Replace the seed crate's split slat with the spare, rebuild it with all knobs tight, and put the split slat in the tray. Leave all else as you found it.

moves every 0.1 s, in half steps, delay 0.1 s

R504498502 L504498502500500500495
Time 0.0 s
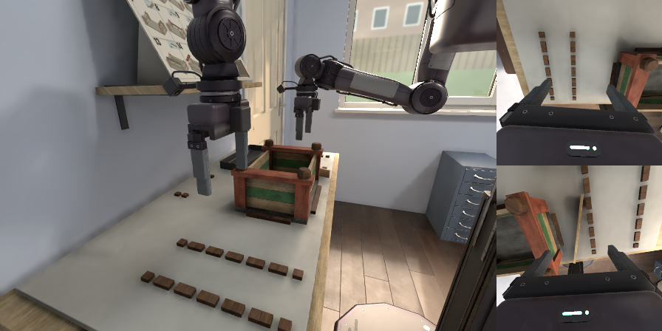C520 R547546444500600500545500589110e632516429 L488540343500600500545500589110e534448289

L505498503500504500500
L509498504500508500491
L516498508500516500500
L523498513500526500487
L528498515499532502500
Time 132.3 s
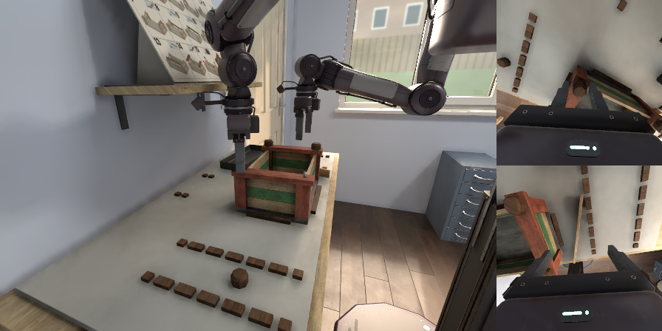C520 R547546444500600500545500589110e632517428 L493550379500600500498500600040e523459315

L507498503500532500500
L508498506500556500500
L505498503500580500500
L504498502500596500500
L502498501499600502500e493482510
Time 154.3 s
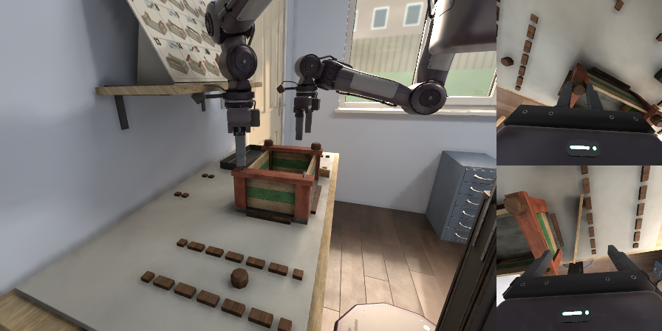C520 R547546444500600500545500589110e632516429 L494546380500600500499500600026e522457315

L498482479500508500500e498472490
L494488460500514500500e505478474
L492498441500520500500
L488504426500524500500
L486508421500524500500
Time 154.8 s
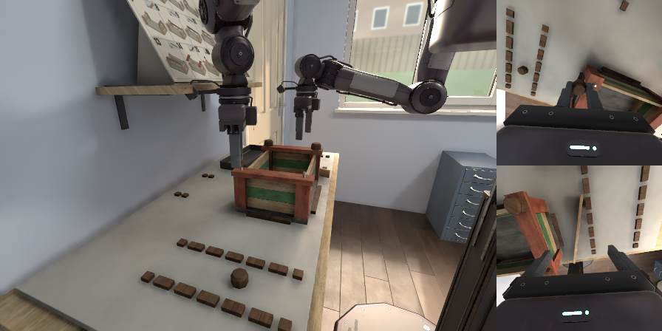C520 R547546444500600500545500589110e632515429 L492544369500600500512500599026e524452308

L482516424500520500500
L481526427500516500500
L481534432499512502500
L481540432499510502500
L480542434500510500500
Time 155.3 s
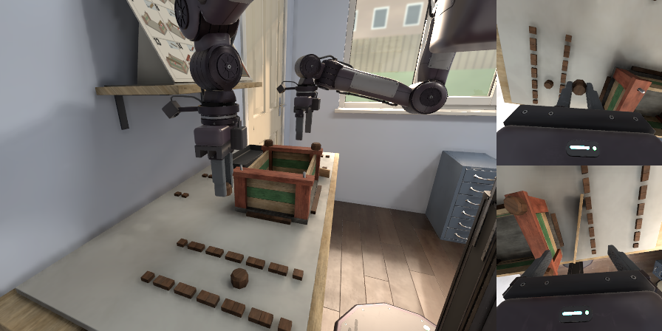C520 R547546444500600500545500589110e632516429 L486551348500600500528500596026e529452297

L477540434500510500500
L478540437499510502500
L479540444499508502500
L486540458499506502500
L493542472500504500500
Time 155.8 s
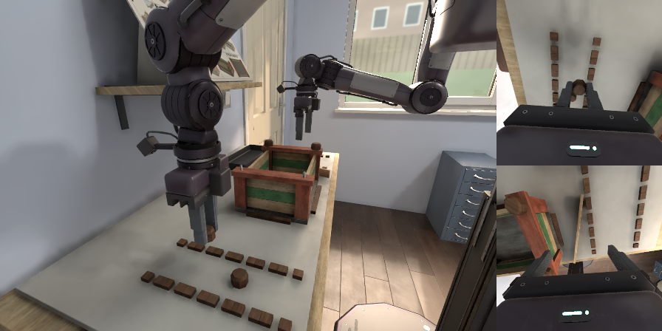C520 R547546444500600500545500589110e632515429 L479563331500600500536500593026e532455294

L498544486500502500500
L499542497
L503532503
L505520503
L504508500
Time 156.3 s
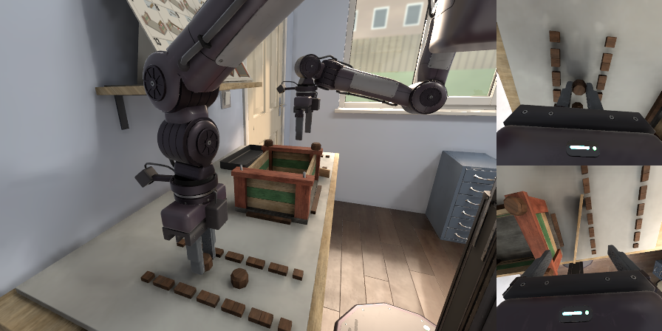C520 R547546444500600500545500589110e632516429 L478574329500600500538500593026e531460298

hold
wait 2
L504498502
L504500502
L504502502
hold
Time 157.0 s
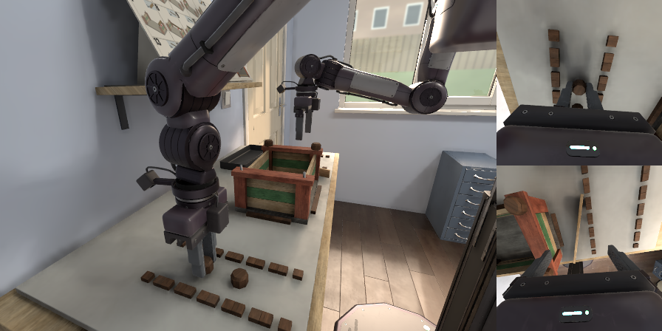C520 R547546444500600500545500589110e632516429 L478576329500600500538500593026e531461298

L504500502
L504502502
L503502499
L503502499
L504502500
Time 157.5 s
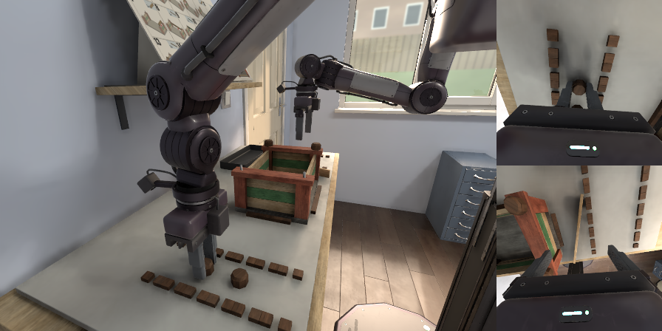C520 R547546444500600500545500589110e632516429 L478577329500600500538500593026e531462299

L504502502
L504498502
L504496502
hold
hold
